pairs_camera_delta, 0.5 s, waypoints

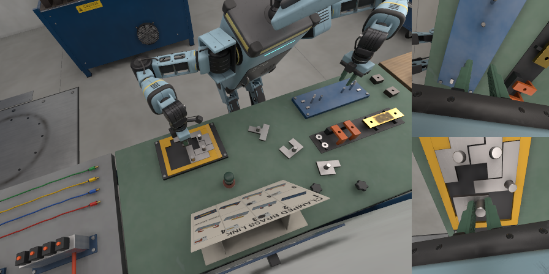R -96 17 927, 9 52 85, 43 75 -50, 17. L 648 -262 948, 10 50 86, 50 72 -48, 28. Base. Camera 1754, -10 -50 -86

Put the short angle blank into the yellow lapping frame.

R: position x=+45 y=+9 z=+37 rotation rx=+0.2 ry=-1.0 rz=-1.8 grip=-17 | L: position x=+0 y=+0 z=+0 | base forward=+0 left=+0 turn_left=+0.0
